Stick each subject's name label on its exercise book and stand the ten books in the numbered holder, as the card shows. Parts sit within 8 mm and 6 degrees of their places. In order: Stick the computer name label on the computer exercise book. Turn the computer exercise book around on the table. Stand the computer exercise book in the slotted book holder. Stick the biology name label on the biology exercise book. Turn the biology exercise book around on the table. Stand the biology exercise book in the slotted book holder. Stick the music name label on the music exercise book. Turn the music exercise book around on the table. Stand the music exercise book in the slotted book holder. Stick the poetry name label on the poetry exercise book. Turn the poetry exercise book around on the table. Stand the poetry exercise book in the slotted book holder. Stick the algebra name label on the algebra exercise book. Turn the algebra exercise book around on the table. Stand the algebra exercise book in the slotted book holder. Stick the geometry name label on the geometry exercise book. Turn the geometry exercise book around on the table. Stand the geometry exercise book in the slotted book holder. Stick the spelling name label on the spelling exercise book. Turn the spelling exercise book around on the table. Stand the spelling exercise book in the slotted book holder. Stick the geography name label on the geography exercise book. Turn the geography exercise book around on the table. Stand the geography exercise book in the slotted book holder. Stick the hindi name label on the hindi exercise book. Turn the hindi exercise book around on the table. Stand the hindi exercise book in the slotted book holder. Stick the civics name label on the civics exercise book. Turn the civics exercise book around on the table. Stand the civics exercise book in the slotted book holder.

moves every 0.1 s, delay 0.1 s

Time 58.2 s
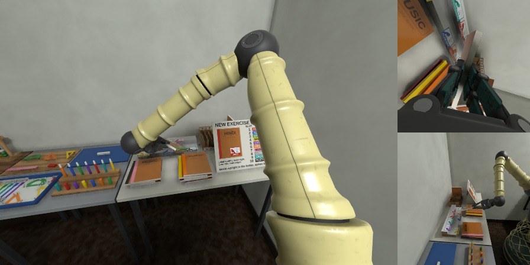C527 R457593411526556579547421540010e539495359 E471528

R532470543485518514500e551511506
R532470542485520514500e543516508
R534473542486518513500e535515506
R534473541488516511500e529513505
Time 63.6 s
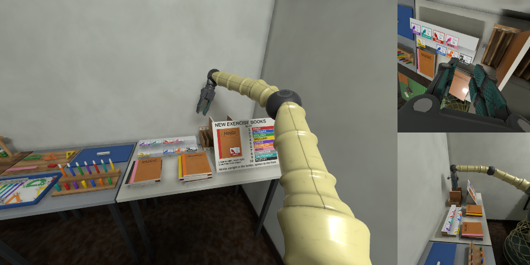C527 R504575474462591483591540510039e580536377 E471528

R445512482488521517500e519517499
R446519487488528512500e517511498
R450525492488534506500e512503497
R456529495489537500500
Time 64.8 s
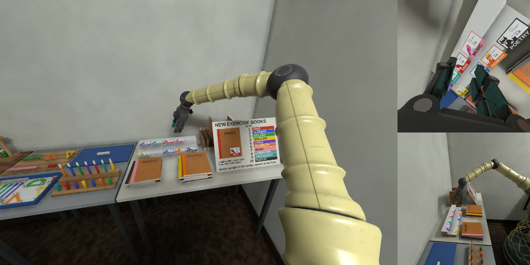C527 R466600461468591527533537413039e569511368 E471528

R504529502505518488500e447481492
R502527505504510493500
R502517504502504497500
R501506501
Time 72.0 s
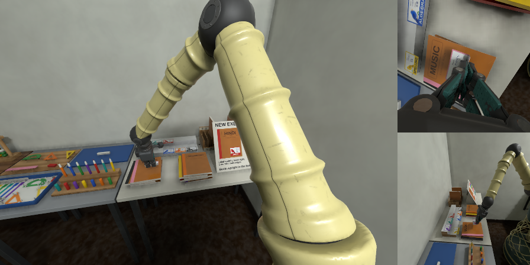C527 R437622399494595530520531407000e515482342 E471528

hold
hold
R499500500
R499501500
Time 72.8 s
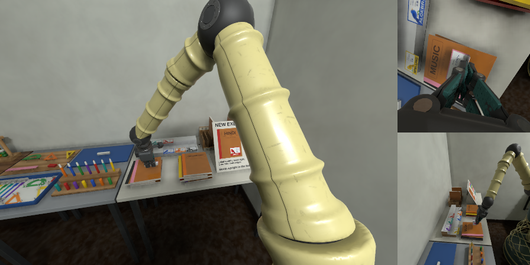C527 R436622399494595530520531407000e515482342 E471528

R498512495503500501500e469494479
R499512492499500499500e480499490
R501510490494500498500e502506509
R504511493488500498500e519516527
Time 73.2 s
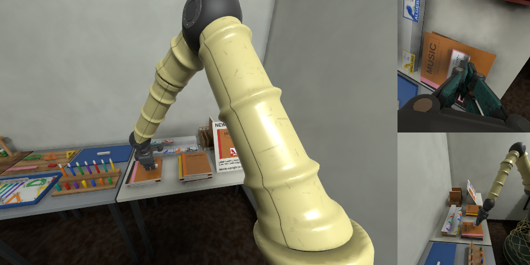C527 R436626398494595531520532407000e507481338 E471528

R503511495483500497500e528525539
R500511496482500496500e528531542
R500511498484500496500e522532537
R501510499488500498500
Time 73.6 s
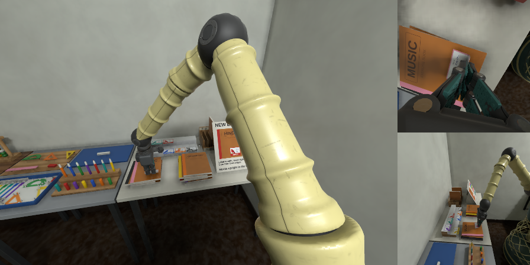C527 R436631394498599510521510403000e516490351 E471528

R500508500491500499500
R500506500495500499500
R499507500498500500508
R499508499
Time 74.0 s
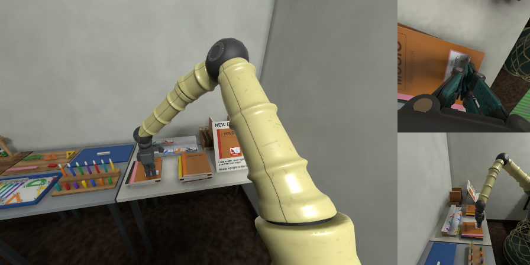C527 R436633395501600496521496402000e520499359 E471528

hold
R500505500500500500500
hold
hold
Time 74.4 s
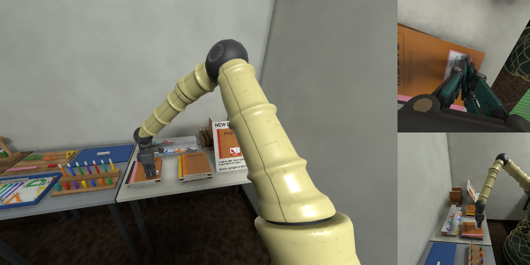C527 R436634395501600496521496402003e520499360 E471528

R500499500
R500494500500500500540
R501488501502500501540
R501484503504500501540
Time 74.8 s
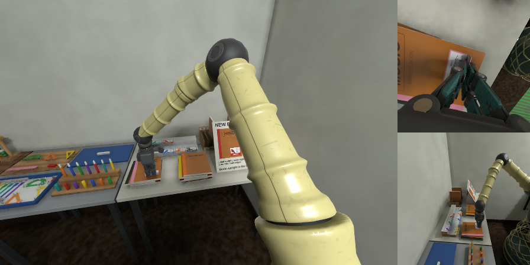C527 R437633394501600496521496402008e520498359 E471528

R498488509503500500540e501495496
R495496516501500500540e499505505
R494504521500500500540e497512509
R495508521500500500527e495514510
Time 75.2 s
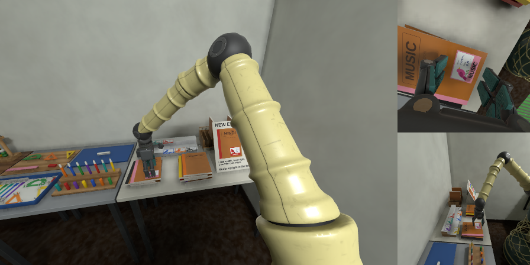C527 R436629399500600500521499402084e521497358 E471528

R496513516e494515509
R497517511501500500500e493513508
R499518506
R500515501
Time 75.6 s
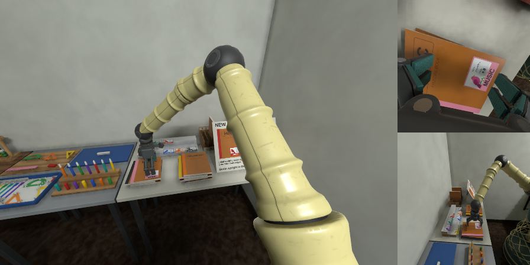C527 R434634406501600499521499402111e519503362 E471528

R500511500
R500507500500499500500
R501505499500494500500
R503505497500488500500
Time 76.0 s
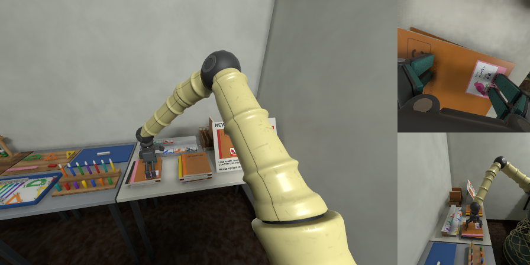C527 R434639407500600500521500402112e517505364 E471528

R505505496500482500500e511506507
R506505496500476500500e515508509
R506505496500471500500e516509510
R505505495500468500500e517511510
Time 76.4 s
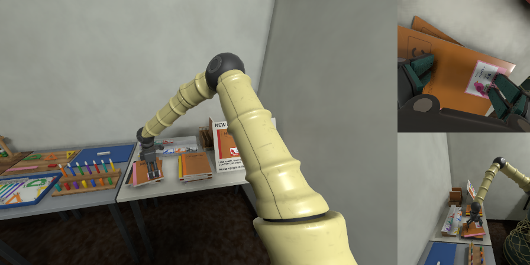C527 R435639405500600500545500411112e521507366 E471528

R504505496500467500500e516512510
R503505497500467500500e515513511
R502505498500467500500e513514511
R500505499500466500500e511515510
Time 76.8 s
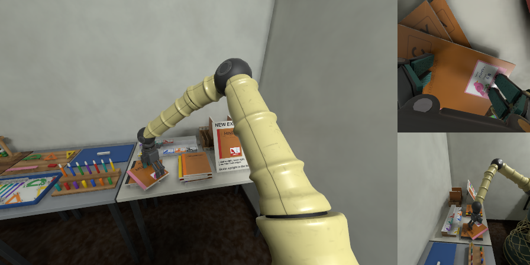C527 R437638404500600500581500441112e528511369 E471528

R498505499500466500500e509515510
R497505500500467500500e507516510
R496505500500467500500e506516509
R494505500500466500500e504516508
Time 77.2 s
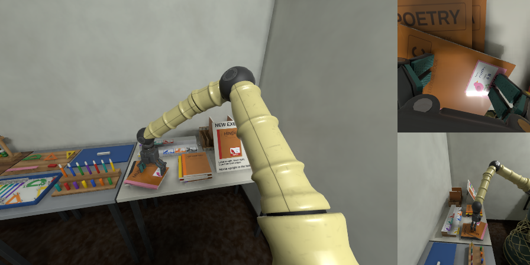C527 R436639403500600500599500487112e533516373 E471528

R493505500500467500500e502516508
R493505500500467500500e501515508
R492506500500466500500e501515507
R492506499500466500500e500515507
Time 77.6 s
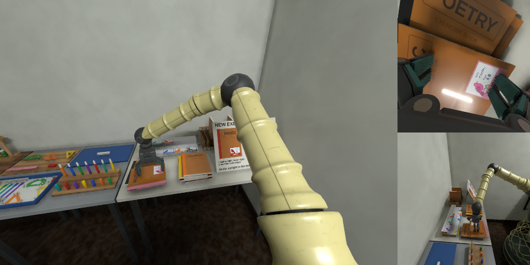C527 R433638403500600500593500536112e534522376 E471528

R492506497500467500500e500514506
R492506497500467500500e499514506
R492505496500466500500e499514506
R492505495500466500500e498513505
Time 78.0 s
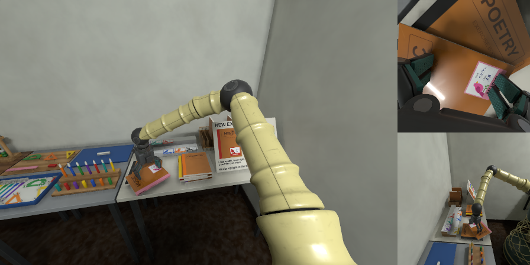C527 R430638403500600500565500576112e534527379 E471528

R493505495499467500500e498512504
R493505495499468500500e499511504
R494506494500470500500e499510504
R495506494500474500500e499510504
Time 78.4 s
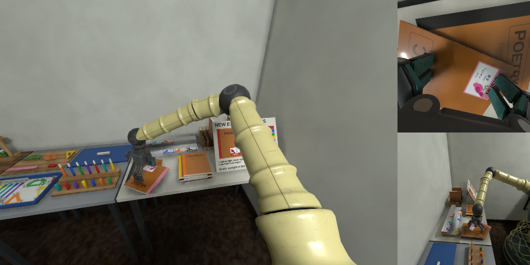C527 R426638401500600500522500598112e534531380 E471528

R497505495499480500500e500509503
R498505497499485500500e500506502
R499505498e499505502
R499505499500497500500
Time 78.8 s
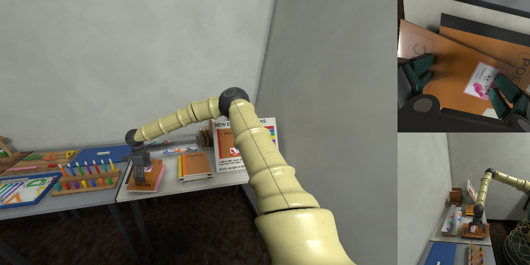C527 R424638399500600500491500600112e533533381 E471528

R500505499
hold
R500503499
R500491498501498500500
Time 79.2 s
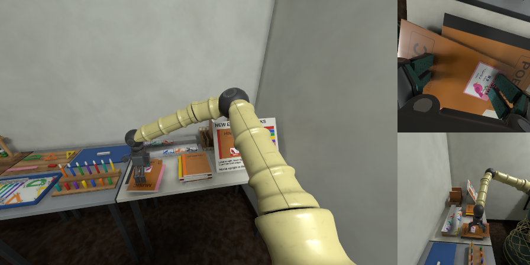C527 R424639398500600500489500599112e534534381 E471528

R501478496505497501490
R502469492513493504500e513471489
R504469488521489505487e514464485
R504478486524488505500e508461482
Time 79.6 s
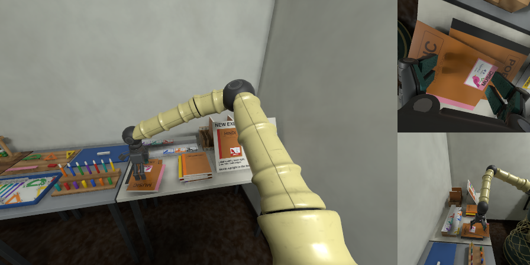C527 R425629396496599514482486597099e536526378 E471528

R503486484525489504488e499462481
R504490481526492503500e491466480
R506490476527495504481e485470480
R508491466526501506500e476475481
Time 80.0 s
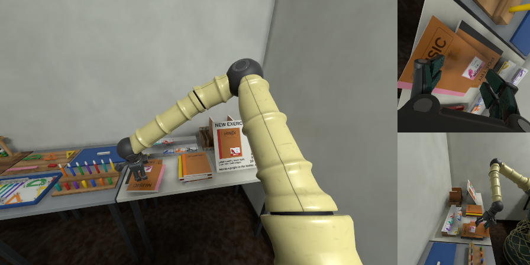C527 R427623389486586549470449581079e537510370 E471528

R508492458524508509476e463482482
R506497453522514508500e444490481
R505502451520518506500e425498478
R504512458520518504500e414509476
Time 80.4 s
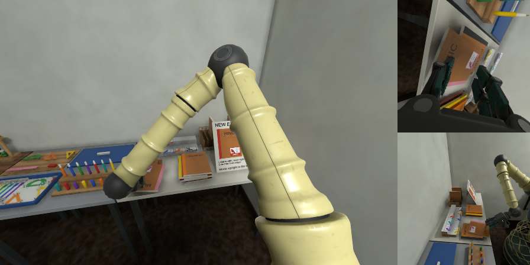C527 R430620370487562577487422561047e521502362 E471528

R503521468521515502489e412522476
R502525483519510501500e427529481
R500522495515505501500e448527487
R500513500509502500500
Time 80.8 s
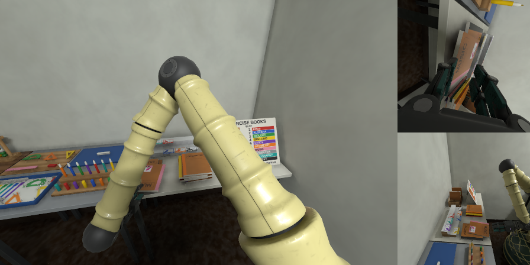C527 R432628359499537593500407537036e488509353 E471528

R500505500
hold
hold
R500507505505500500500e482502487
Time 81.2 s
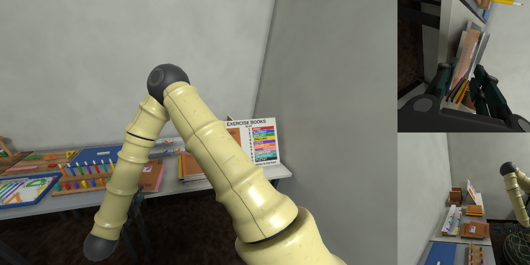C527 R431631359500532595500405532036e481513351 E471528

R500514510510500500500e465505476
R499514516509500499500e472508483
R500510522505500500500e490508498
R502507525e501506505
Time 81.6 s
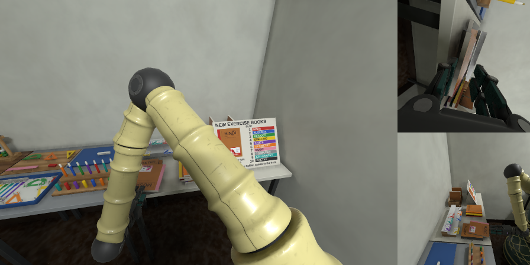C527 R431636365500522598500402522036e471515345 E471528

R501505520500500500464e505503506
R499501510
R500497502
R501492499
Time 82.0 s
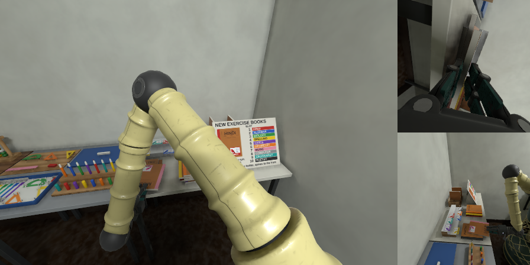C527 R431637371500521598500402521013e472517347 E471528

R500491499
hold
R500499500
hold
